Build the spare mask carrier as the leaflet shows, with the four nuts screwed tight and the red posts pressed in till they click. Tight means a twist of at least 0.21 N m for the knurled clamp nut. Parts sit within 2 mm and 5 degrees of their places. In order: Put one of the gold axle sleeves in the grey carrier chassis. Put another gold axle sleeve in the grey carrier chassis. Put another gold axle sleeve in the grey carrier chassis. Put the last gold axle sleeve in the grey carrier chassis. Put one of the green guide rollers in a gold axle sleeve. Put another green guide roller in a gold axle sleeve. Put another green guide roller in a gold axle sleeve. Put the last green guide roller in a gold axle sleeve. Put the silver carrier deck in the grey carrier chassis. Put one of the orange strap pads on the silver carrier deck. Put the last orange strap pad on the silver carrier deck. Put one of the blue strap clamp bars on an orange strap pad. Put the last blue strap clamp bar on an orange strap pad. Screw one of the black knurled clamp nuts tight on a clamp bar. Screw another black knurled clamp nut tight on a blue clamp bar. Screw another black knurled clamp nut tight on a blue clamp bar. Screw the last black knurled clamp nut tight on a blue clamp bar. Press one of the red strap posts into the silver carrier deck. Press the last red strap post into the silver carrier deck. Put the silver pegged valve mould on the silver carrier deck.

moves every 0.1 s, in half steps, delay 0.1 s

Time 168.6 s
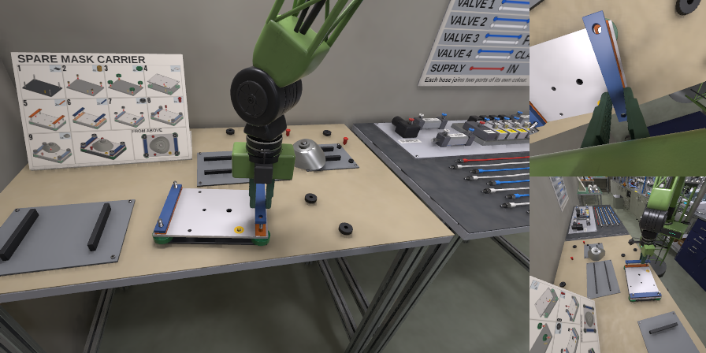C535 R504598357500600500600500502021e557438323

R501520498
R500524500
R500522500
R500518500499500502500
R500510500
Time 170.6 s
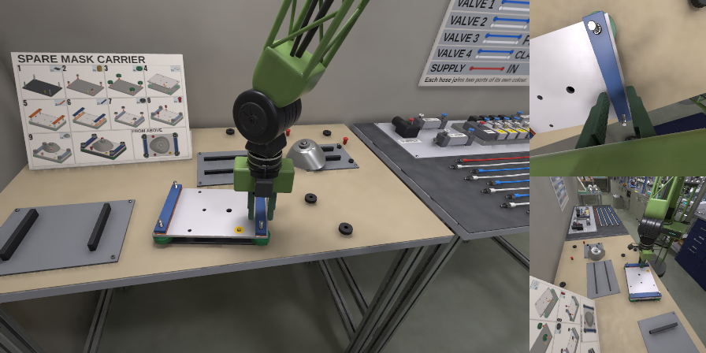C535 R504606357500600500600500502030e553443326

hold
R500500500500500500492
hold
hold
hold
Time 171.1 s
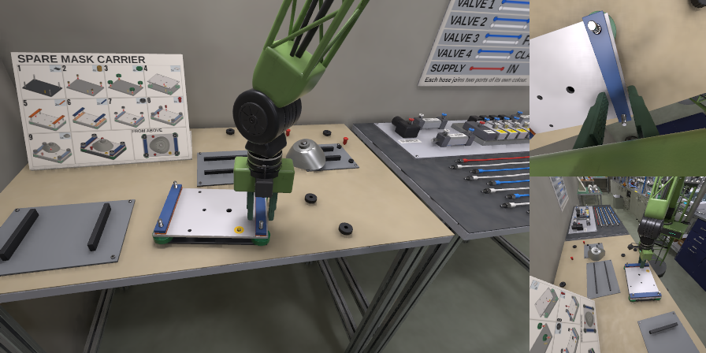C535 R504606357500600500600500502030e553443326

hold
R506478500
R518458499500494500500
R549462497500474500500
R579484498500452500500
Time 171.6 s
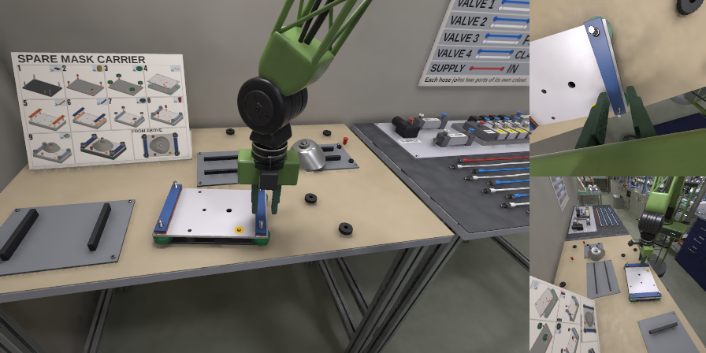C535 R507600357500600500600500506030e556439325

R598500498500440500500
R606508497500438500511
R607514497501440498500
R605516498501440498500
R598514498501444498500
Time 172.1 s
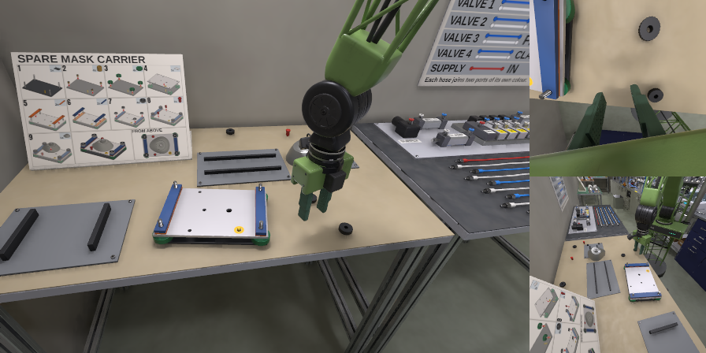C535 R537602356499600500578500562041e571431329

R588512498499450497500
R566510497499462497500
R544506499500476500500
R522504500500488500500
hold
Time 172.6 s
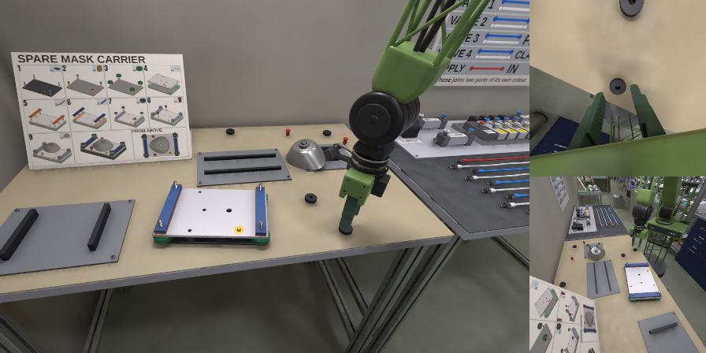C535 R552604356500600500556500583041e577430333

R498500499
hold
hold
hold
R498508499
R498514499
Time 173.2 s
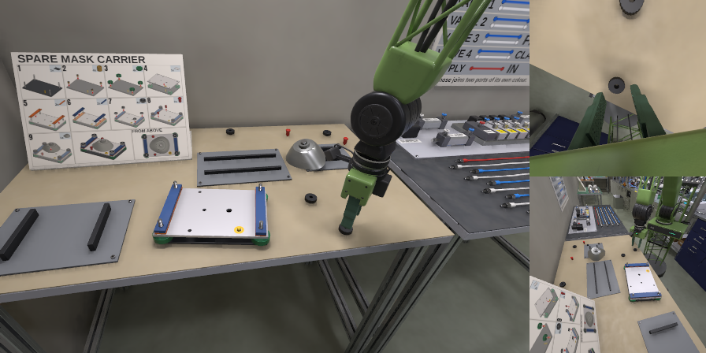C535 R553604356500600500555500583041e577430334

R496522500
R496524498
R496532498
R500534500
R500522500
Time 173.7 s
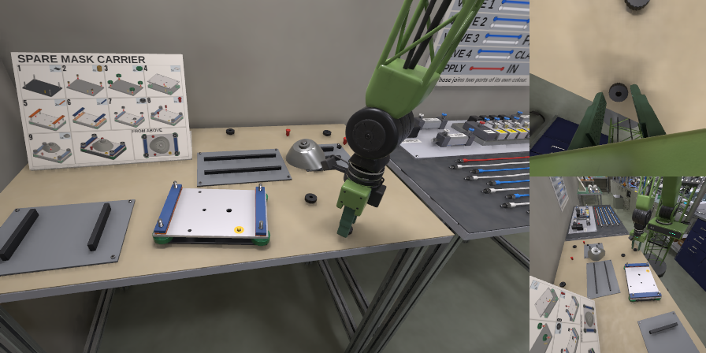C535 R552611356500600500555500583041e572435337

R500506500
hold
hold
R500500500500500500460
hold
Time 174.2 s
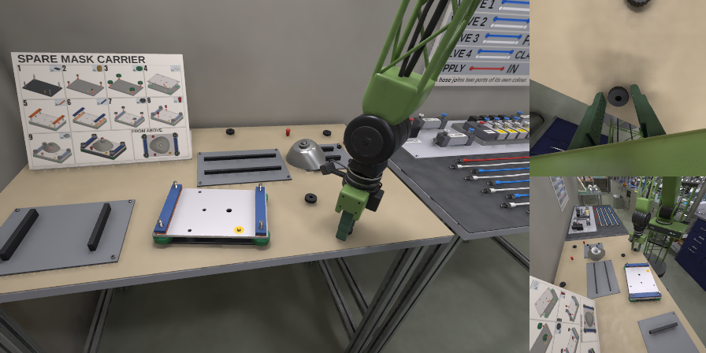C535 R552613356500600500555500583041e570437339

hold
hold
hold
hold
hold
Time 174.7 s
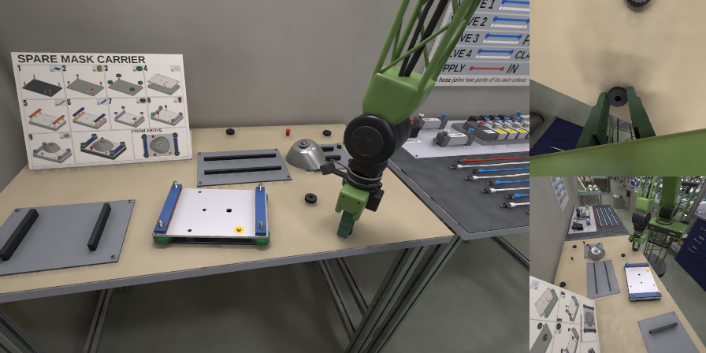C535 R552613356500600500555500583028e570437339

hold
R494476500
R488454497500496500500
R478448495500474500500
R467460497500450500500
R457470493500436500500
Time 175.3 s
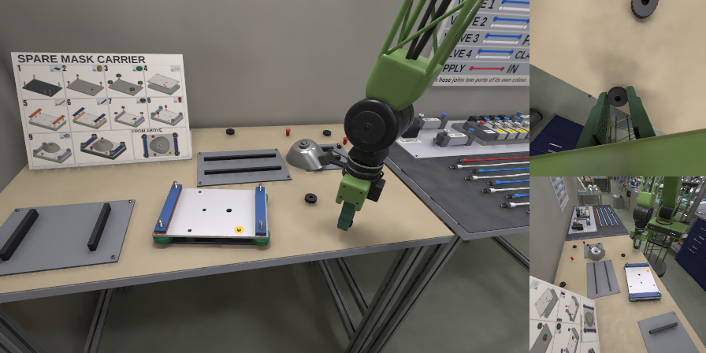C535 R549605355500600500548500588028e574432333

R452476491500430500500
R447480491500430500500
R447482493500430500500
R447482491500430500500
R447482493500430500500
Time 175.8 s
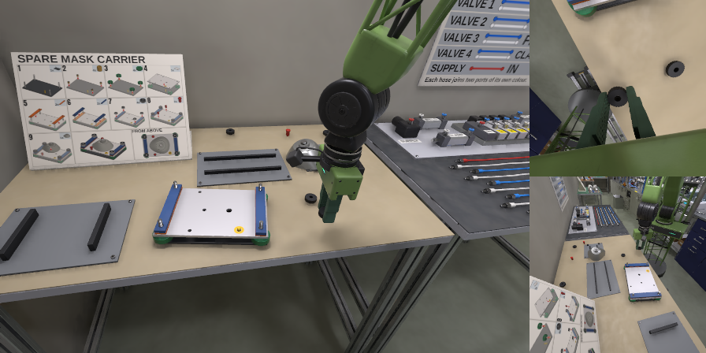C535 R536599353500600500486500599028e572429326

R446480490500430500500
R447480491500430500500
R447482493499430502500
R447482493499430502500
R447482491500430500500
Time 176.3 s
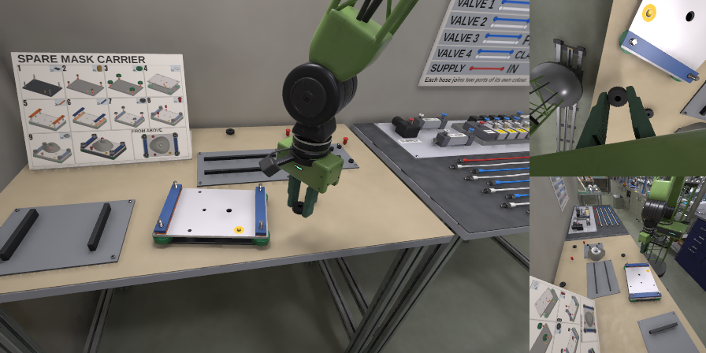C535 R521594351500600500428500569028e568429320

R446482490500430500500
R451484493500434500500
R456486492500442500500
R466488494500456500500
R480492496500472500500
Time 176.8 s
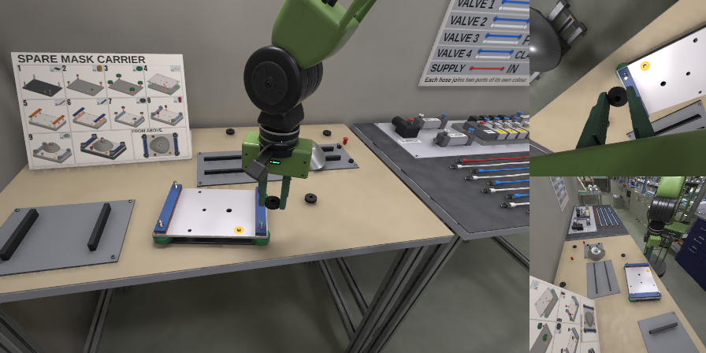C535 R508589348500600500401500513028e564430315

R490496498499486502500
hold
hold
hold
hold
hold
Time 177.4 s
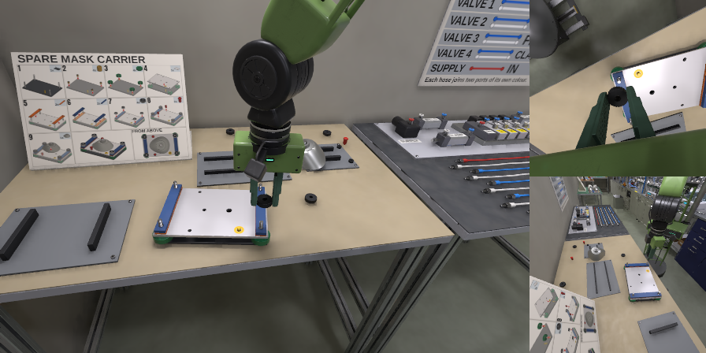C535 R505588348500600500400500500028e563430315

hold
R498520499
R497538501
R496546500
R498542499
R498534499
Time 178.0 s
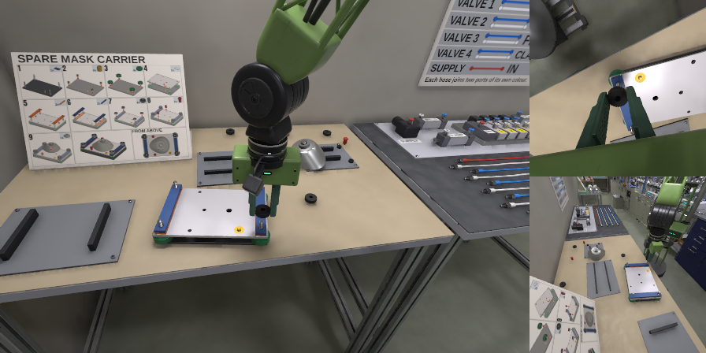C535 R504595348500600500400500500028e559434317

R499528502
R500522500
R500522500
hold
R500502500
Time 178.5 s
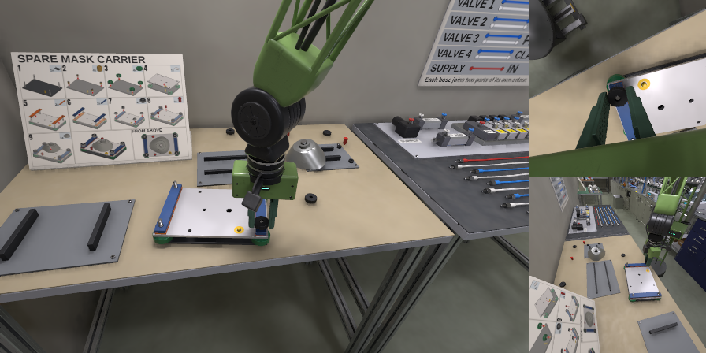C535 R504602348500600500400500500028e554439320

R500502500
hold
R500502500500506500500
R500502500500534500500
R500502500500566500500
R500502500500580500500
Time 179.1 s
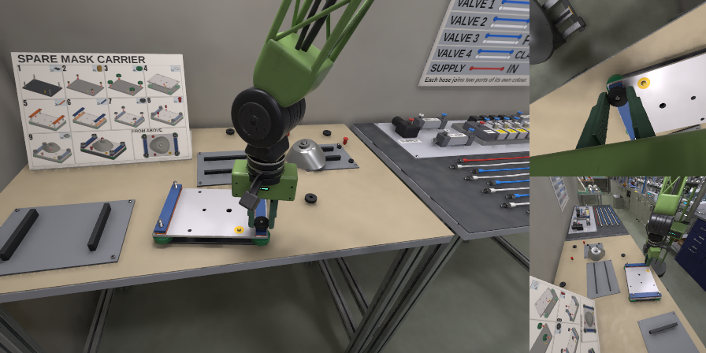C535 R504602348500600500401500511028e554439320

R500502500501582498500
R500502500501584498500
R500502500500584500500
R500502500500584500500
R500502500500584500500
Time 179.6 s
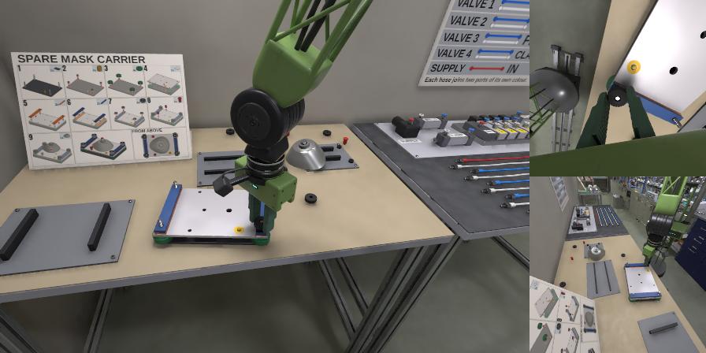C535 R504602348500600500442500581028e554439319

R500502500500584500500
R500502500500584500500
R500502500500582500500
R500502500500582500500
R500502500500584500500
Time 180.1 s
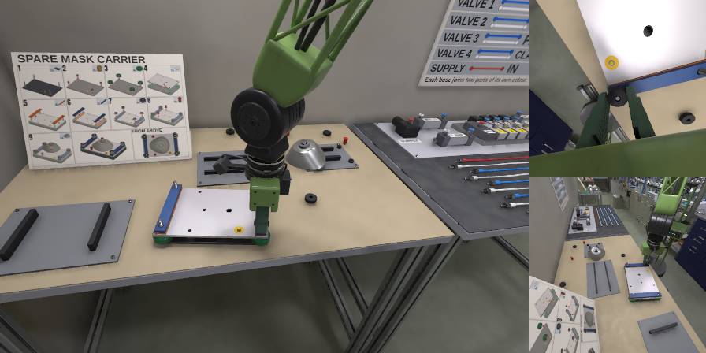C535 R504602348500600500508500600028e554439320

R500502500500584500500
R500502500500584500500
R500502500500584500500
R500502500500584500500
R500502500500584500500
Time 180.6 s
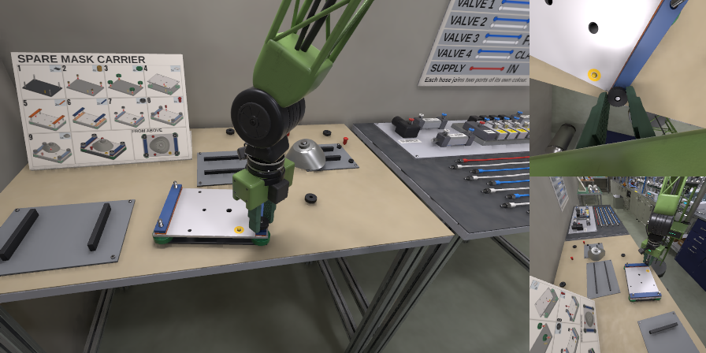C535 R504602348500600500576500565028e554439320

R500502500500584500500
R500502500500582500500
R500502500500582500500
R500502500500582500500
R500502500500580500500
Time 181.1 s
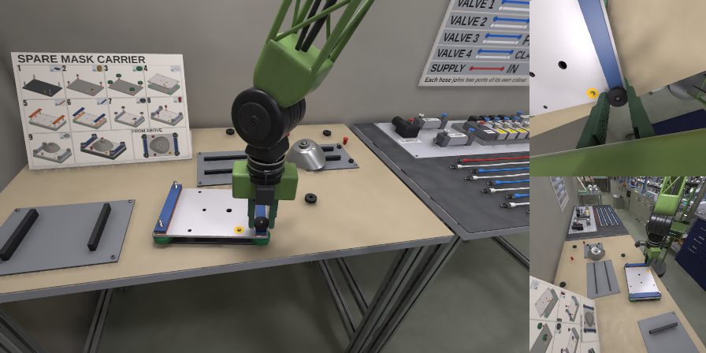C535 R504602348500600500600500493028e554439320

R500502500501580498500
R500502500501580498500
R500502500500580500500
R500502500500580500500
R500502500500574500500
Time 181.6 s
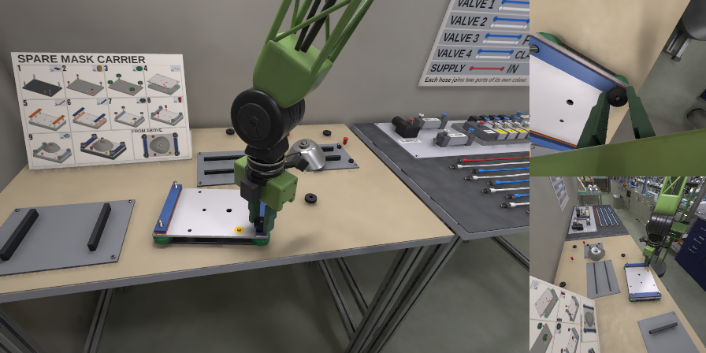C535 R504603348500600500568500427028e554439320

R500502500500554500500
R500502500500532500500
R500502500500516500500
hold
hold
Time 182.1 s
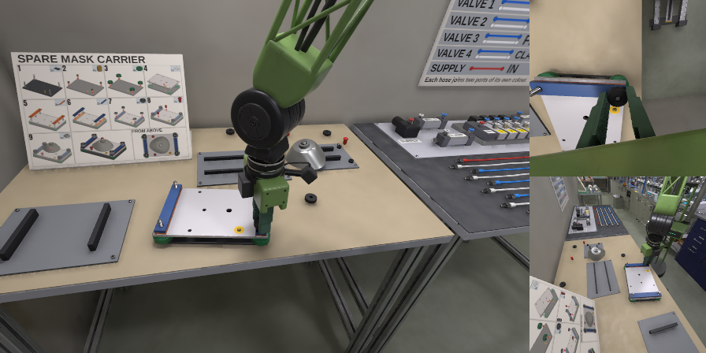C535 R504603348500600500531500405028e554439320

R500500500
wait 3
R500500500500500500514
R500500500500500500509
hold
hold
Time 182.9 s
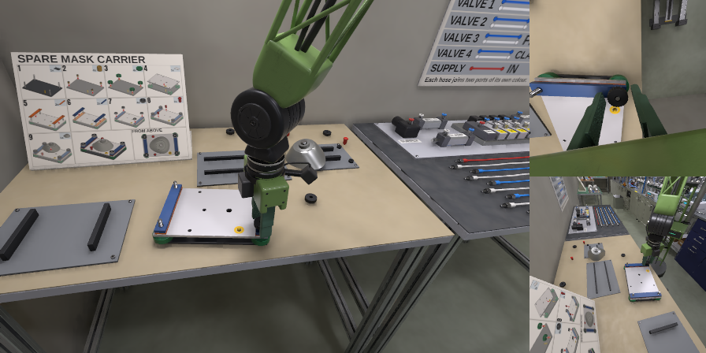C535 R504603348500600500531500405040e554439320

R500500500500494500500
R500500500500466500500
R500502500500436500500
R500502500500424500500
R500502500500422500500
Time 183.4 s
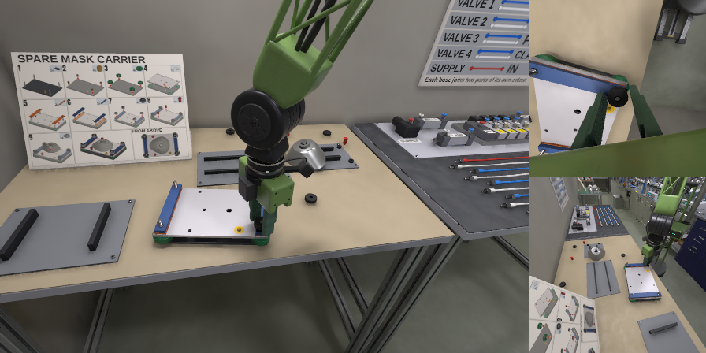C535 R504603348500600500560500420037e554439320

R500500500500420500500
R500500500500420500500
R500500500500420500500
R500500500500420500500
R500500500500420500500
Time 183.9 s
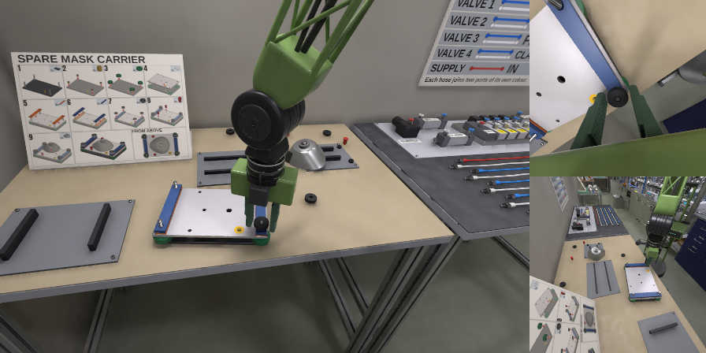C535 R504603348500600500598500483037e554439320

R500500500500420500500
R500500500498422499500
R500500500498422499500
R500500500500420500500
R500500500500420500500
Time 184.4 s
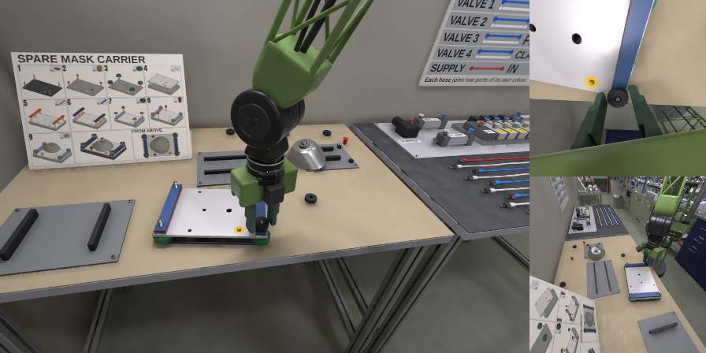C535 R504603348500600500584500555037e554439320

R500500500500420500500
R499500502500420500500
R500500500500420500500
R500500500500422500500
R500500500500422500500
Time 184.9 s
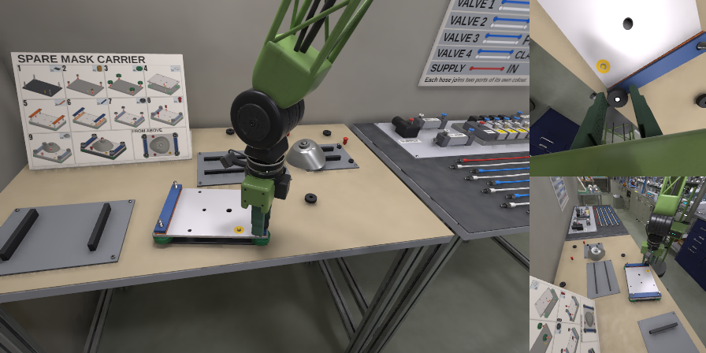C535 R504603348500600500523500597037e554439320

R500500500500420500500
R500500500500420500500
R500500500500420500500
R500500500500420500500
R500500500500422500500
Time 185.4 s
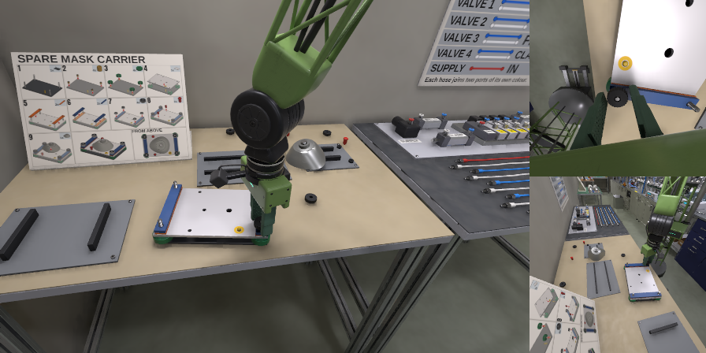C535 R504603348500600500443500582037e554439320

R500500500500422500500
R500500500500420500500
R500500500500420500500
R500500500500420500500
R500500500500420500500
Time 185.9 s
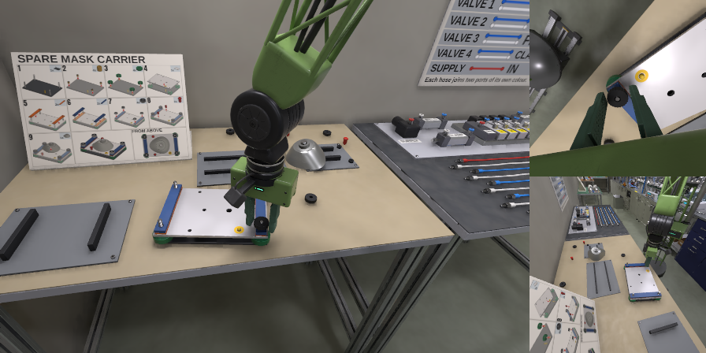C535 R504603348500600500404500529037e554439320

R500500500500420500500
R500500500500420500500
R500500500500422500500
R500500500500436500500
R500500500500456500463
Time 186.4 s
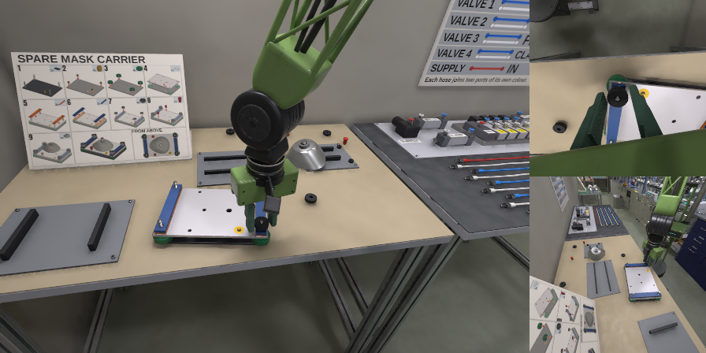C535 R504603348500600500410500457037e554439320

R500500500500476500500
hold
hold
hold
R500500500500522500500
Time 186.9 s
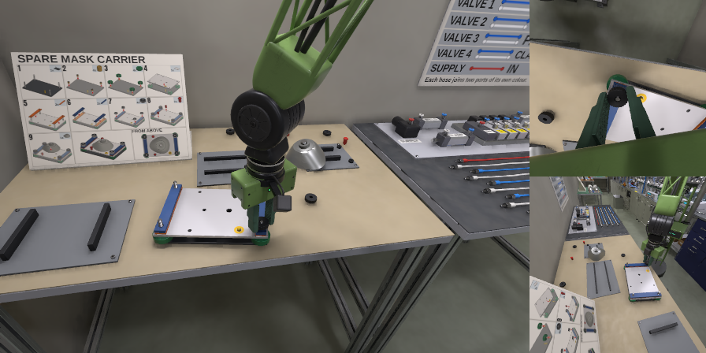C535 R504603348500600500418500443028e554439320

R500500500500554500500
R500500500500574500500
R500500500500578500500
R500500500500580500500
R500500500500580500500
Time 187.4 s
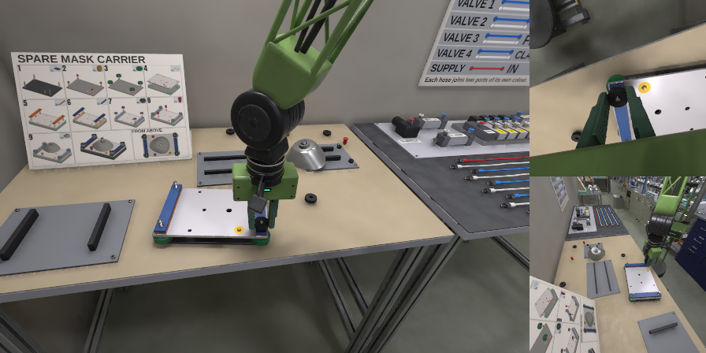C535 R504603348500600500400500496028e554439320

R500500500500580500500
R500500500500580500500
R500500500500580500500
R500500500500580500500
R500500500500582500500
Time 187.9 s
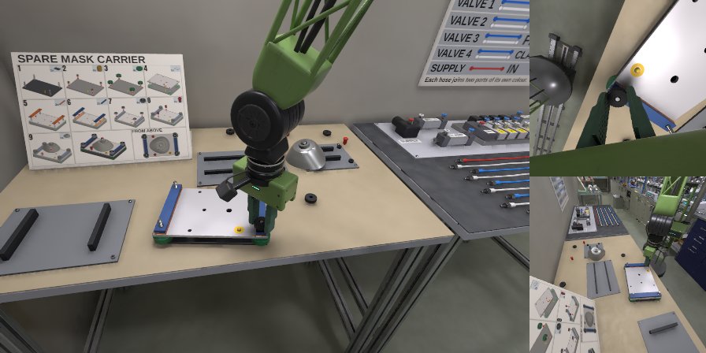C535 R504603348500600500425500566028e554439320

R500500500500582500500
R500500500500580500500
R500500500500580500500
R500500500500580500500
R500500500500580500500
